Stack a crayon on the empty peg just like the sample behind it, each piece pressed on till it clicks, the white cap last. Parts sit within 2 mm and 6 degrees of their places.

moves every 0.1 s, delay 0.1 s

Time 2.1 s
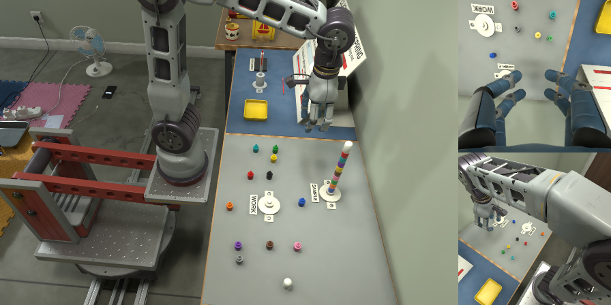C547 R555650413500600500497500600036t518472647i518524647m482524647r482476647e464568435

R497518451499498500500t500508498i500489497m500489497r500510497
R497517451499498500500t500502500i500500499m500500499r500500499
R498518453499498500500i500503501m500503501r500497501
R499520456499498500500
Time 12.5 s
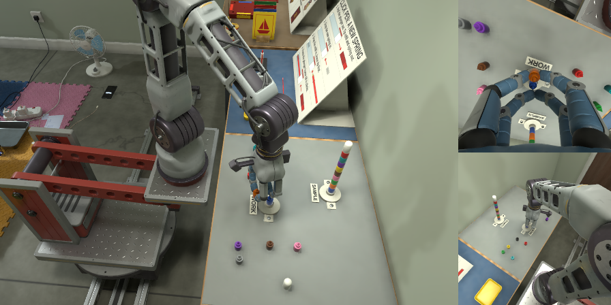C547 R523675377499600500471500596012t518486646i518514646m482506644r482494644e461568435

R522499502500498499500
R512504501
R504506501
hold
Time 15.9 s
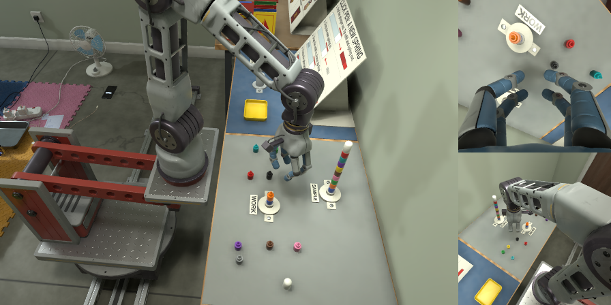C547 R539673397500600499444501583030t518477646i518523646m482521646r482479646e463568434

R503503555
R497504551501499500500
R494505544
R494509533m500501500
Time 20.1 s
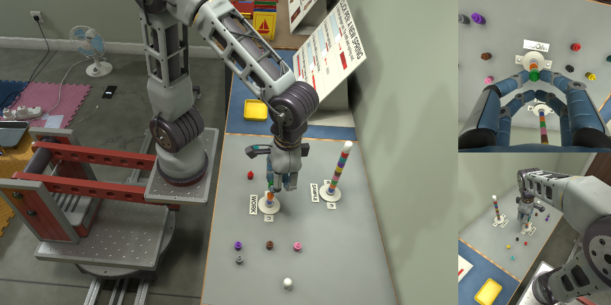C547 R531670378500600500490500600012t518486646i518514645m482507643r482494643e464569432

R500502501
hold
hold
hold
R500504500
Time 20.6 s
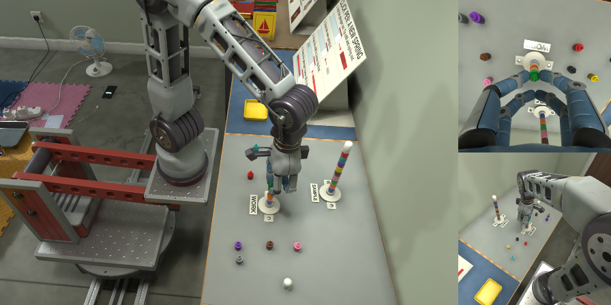C547 R531671378500600500490500599012t518486646i518514645m482507643r482494643e464569432

R501507500
R501508500
R501508500
R500508500
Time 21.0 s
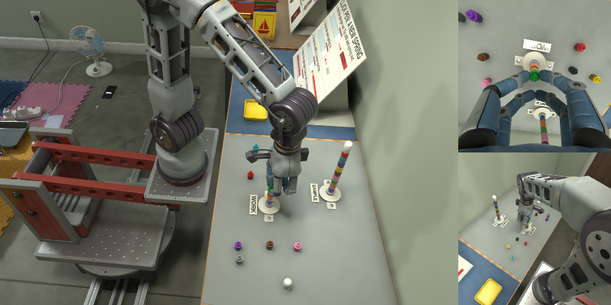C547 R531674378500600500490500599012t518486646i518514645m482507643r482494643e465569431

R500508500
R500507499
R500505500
R499504500
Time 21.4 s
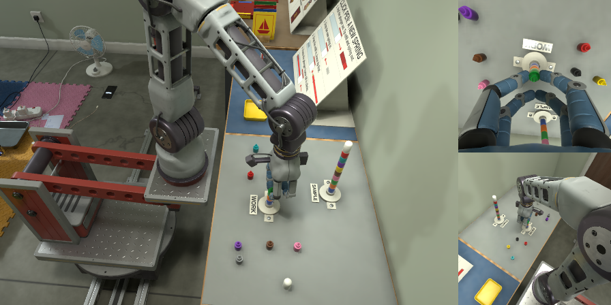C547 R531677378500600500490500599012t518486646i518514645m482507643r482494643e467569430

R500504500
R500504500
hold
hold
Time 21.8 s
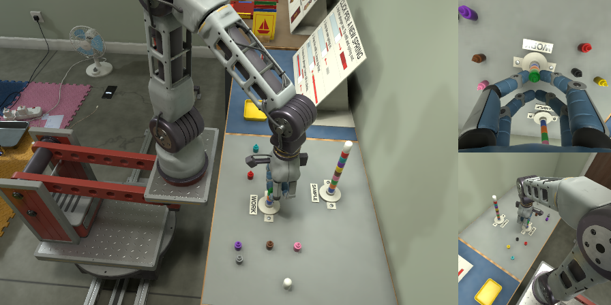C547 R531677378499600500490500599012t518486646i518514645m482507643r482494643e467569430

Rt500506497i500493498m500497499r500503499
R500502499t500502500i500497500m500499500r500501500
Rt500499500i500500501m500501500r500499500
R499500500i500500499
R499495500t500499500i500500499m500501500r500499500
R501488499500501499500t500499500i500500499m500501500r500499500
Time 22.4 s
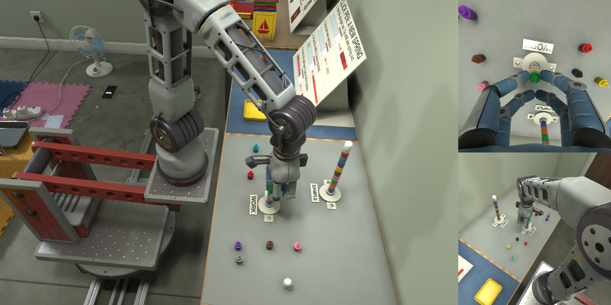C547 R531678378499600500490500599015t518485646i518516646m482508643r482493643e467569430

R508482494500504500500t500497500i500502500m500503500r500497500
R516481488500507500500t500493500i500507500m500509501r500489501
R524489478500512500500m500511502r500487502
R529499469500516500500i500505501m500510503r500489503
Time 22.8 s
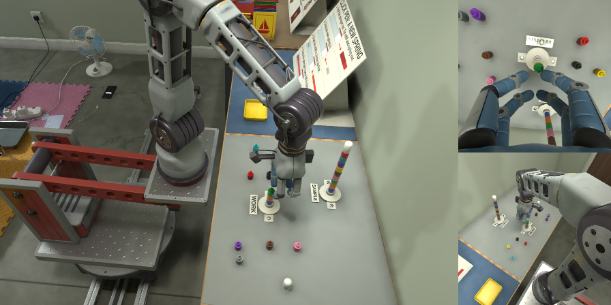C547 R534671375500600500496500600021t518481646i518519645m482511643r482489643e468569430

R526506461500518500500t500498500m500507502r500493502
R518508456500518500500r500496501
R508508456500516500500m500503500
R501510460500514500500
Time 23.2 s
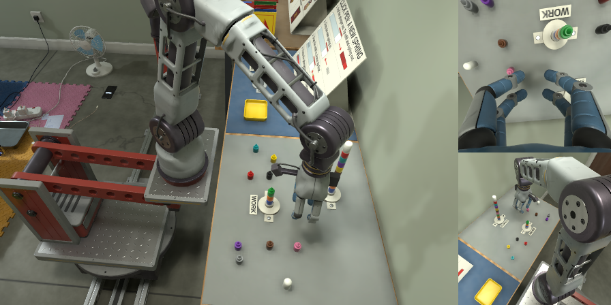C547 R545672359500600500521500598031t518477646i518524646m482522646r482478646e480572417

R499513469499509499500m500501500
R500516479
R500514490499501500500
R500511497
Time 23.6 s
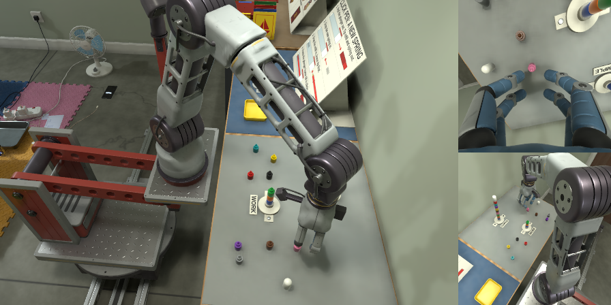C547 R545677345500600500534500594031t518477646i518524646m482523646r482477646e486576408

hold
hold
hold
hold
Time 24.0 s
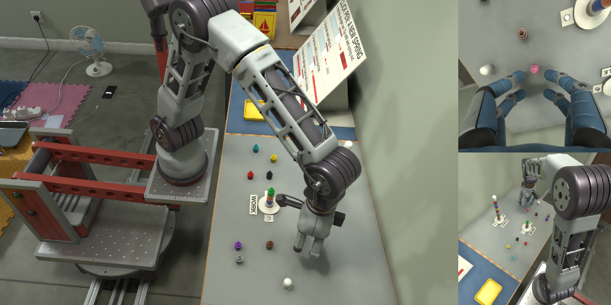C547 R545680345500600500535500594031t518477646i518524646m482523646r482477646e487576407

hold
R500504500
R501508500
R501514499
R500518499t500501500i500499500r500501500
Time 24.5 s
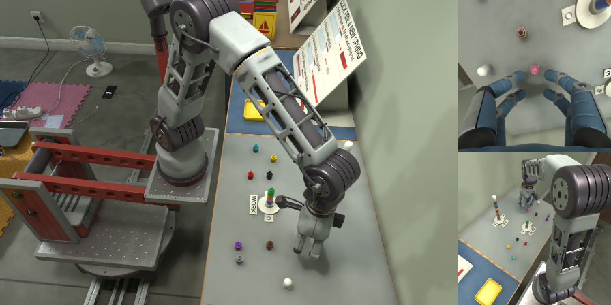C547 R545683345500600500535500594031t518477646i518524646m482523646r482477646e488577406

R500517500t500505500i500495500m500496500r500504500
R499513501t500508500i500492500m500493500r500508500
R500510500t500510500i500489500m500490500r500510500
R500506500t500501500i500498500m500499500r500501500
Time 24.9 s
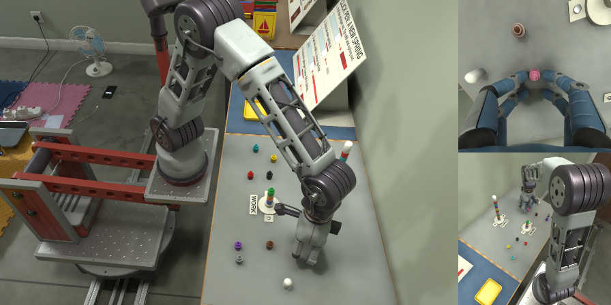C547 R545689345500600500535500594019t518483646i518518647m482519646r482482646e490578404

R500503500t500504499i500493498m500494499r500506498
Rt500507497i500489495m500491496r500510496
Rt500509497i500487495m500488496r500512496
Rt500509497m500491497r500509497
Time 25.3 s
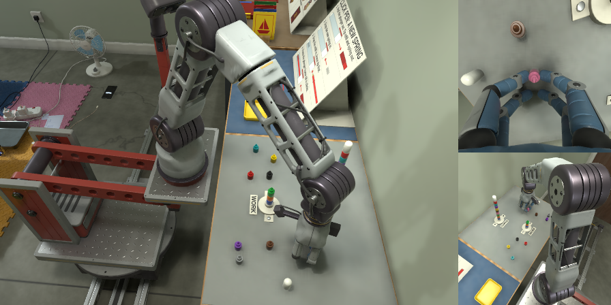C547 R545690344500600500535500594013t518485646i518514646m482510644r482491644e490578403

R500499500i500488496
R500494500t500509497
R499488501
R496480509
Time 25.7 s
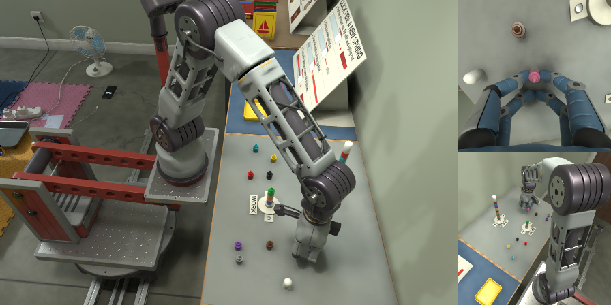C547 R545689344500600500535500594012t518486646i518515646m482507643r482494643e490578404

R493473519
R488470529
R483471536
R482471538
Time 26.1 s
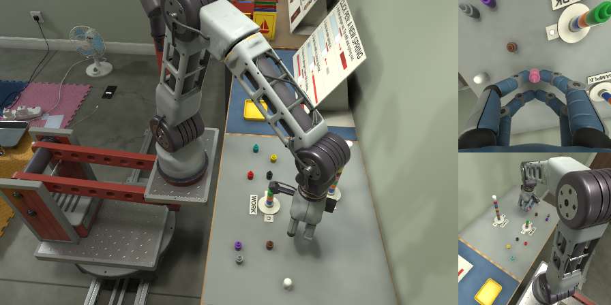C547 R541677354500600499535501594012t518486646i518515646m482507643r482494643e483574412

R483473537
R484478534
R486484529
R489491523
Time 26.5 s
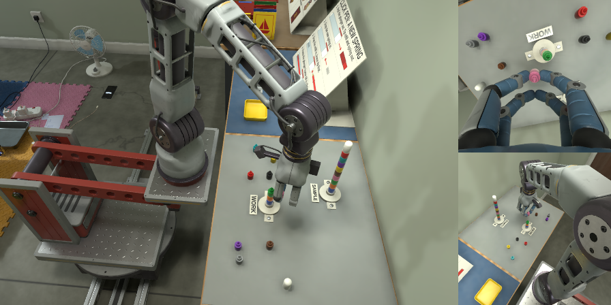C547 R534667369500600499535501594012t518486646i518515646m482507643r482494643e469569427

R492496518
R496501510
R499505503
hold
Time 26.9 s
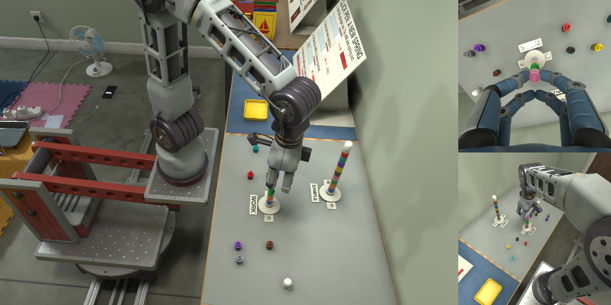C547 R531666376500600499535501594012t518486646i518515646m482507643r482494643e463569433

hold
R500500500
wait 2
R500503500
R500507500
R500508500
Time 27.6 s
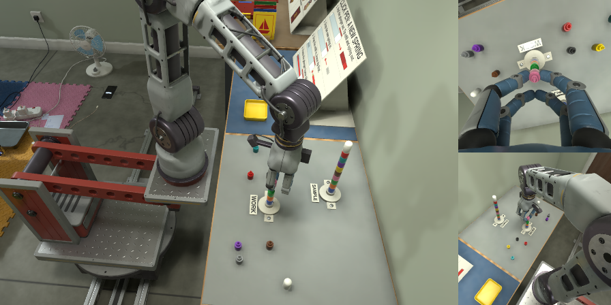C547 R531667376500600500535500594012t518486646i518515646m482507643r482494643e464569432

R500508500
R500508500
R499508500
R499507500
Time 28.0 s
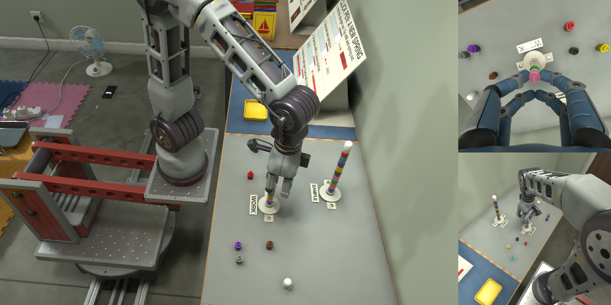C547 R531671376500600500535500594012t518486646i518515646m482507643r482494643e465569431

R500506500
R500504500
R500504500
hold
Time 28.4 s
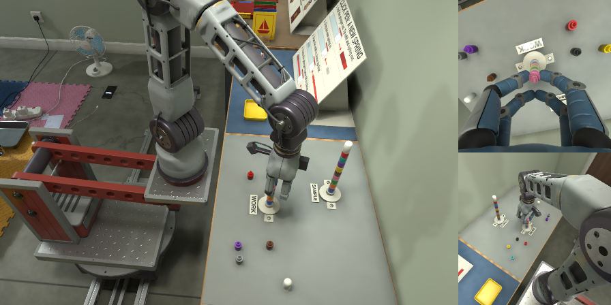C547 R531673376500600500535500594012t518486646i518515646m482507643r482494643e466569431

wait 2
R500502500t500506498i500490497m500497499r500503499
R500501500t500502499i500497499m500499500r500501500
Rt500499500i500501500m500501500r500499500
R500501500
R499496500t500499500m500501500r500499500
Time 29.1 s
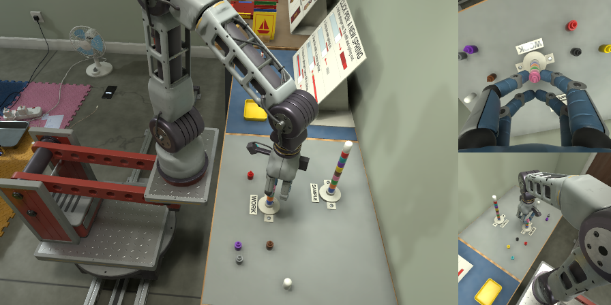C547 R531673376500600500535500594015t518485646i518516646m482508644r482493644e466569431

R499488500t500499500i500501500m500501500r500499500
R499479498500501500500t500497500i500503500m500503500r500497500
R499474493500503500500t500494500i500507500m500509501r500490501
R498480481500504500500t500493500m500512502r500487502
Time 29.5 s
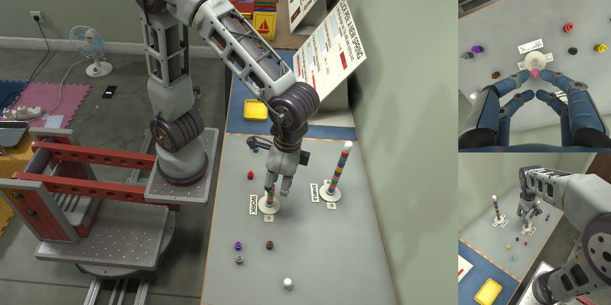C547 R530666375500600500536500593019t518483646i518518646m482510643r482491643e464569432

R497493469500505500500i500504500m500511502r500489502
R497509459500506500500m500507502r500493502
R498520455500507500500m500504501r500496501
R498525457500507500500
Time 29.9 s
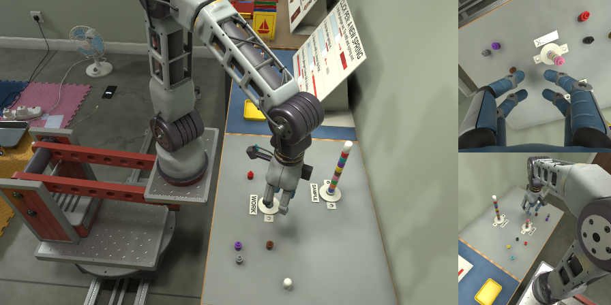C547 R529666361500600500544500590030t518477646i518523646m482522646r482479646e468569427

R497524462499506500500
R497523472499504500500
R499521482
R500516492
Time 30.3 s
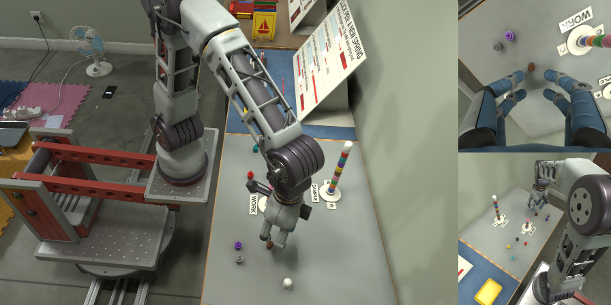C547 R528676346500600500550500586030t518477646i518523646m482523646r482477646e476572415

R500510497
R499504500
hold
R500500500
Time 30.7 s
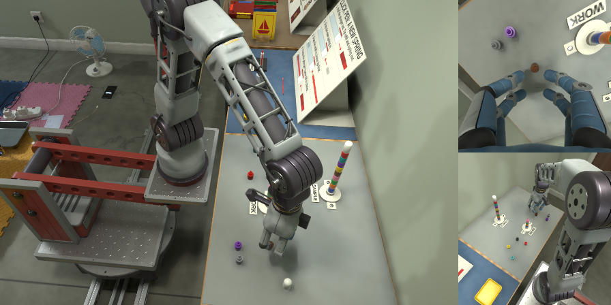C547 R528680345500600500550500587030t518477646i518523646m482523646r482477646e478573412

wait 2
R500504500
R500509500
R501514500
R501518500t500501500i500499500m500499500r500501500
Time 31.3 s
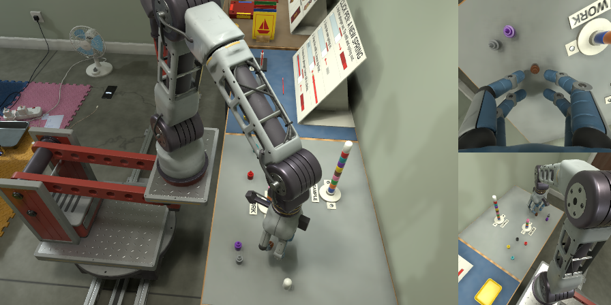C547 R528682345500600500550500587030t518477646i518523646m482523646r482477646e478573411

R500518500t500505500i500495500m500496500r500504500
R500514500t500508500i500492500m500493500r500507500
R500509500t500510500i500489500m500490500r500510500
R500506500t500502499i500497499m500497499r500503499
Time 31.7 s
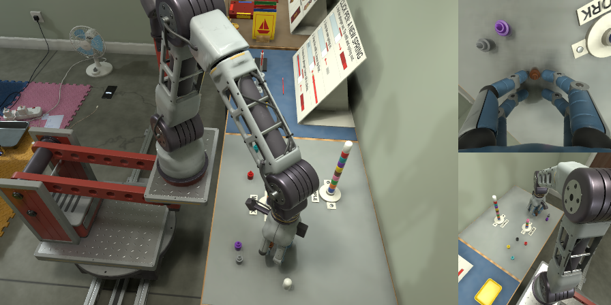C547 R528689345500600500550500587019t518483646i518518647m482518646r482482646e481574408

Rt500505498i500492497m500492497r500508497
Rt500508497i500488495m500490496r500510496
Rt500508497
Rt500508497i500488496m500493498r500507498
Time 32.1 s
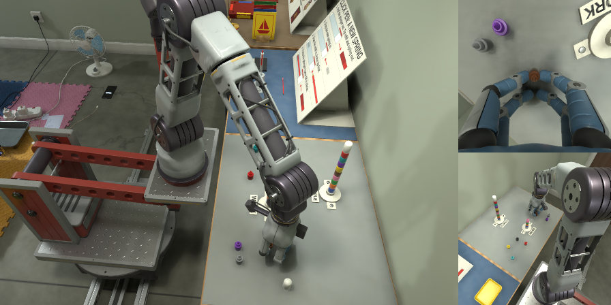C547 R528690345500600500550500587012t518486646i518514646m482508643r482492643e481575407

R500499501t500509497
R500495501
R500488502
R500479508
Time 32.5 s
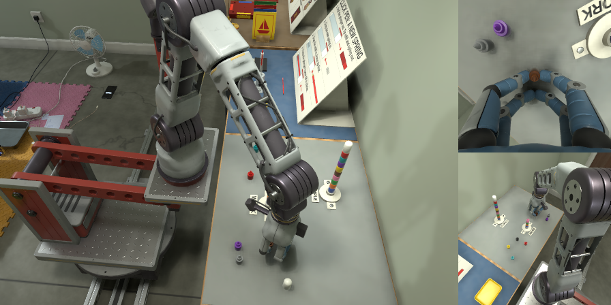C547 R528689345500600500550500587012t518486646i518515646m482507643r482493643e481574408

R501472516
R502467526
R502466533
R502467536
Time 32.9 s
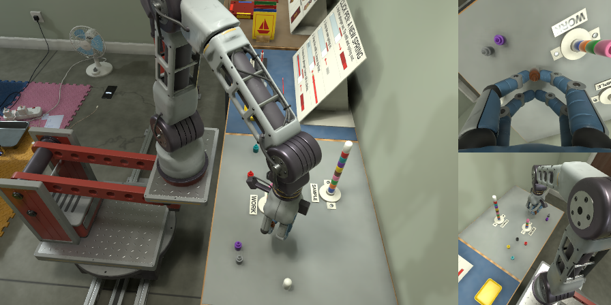C547 R529676354500600499550500587012t518486646i518515646m482507643r482493643e475571417

R503470536
R502474533
R501479529
R501486523
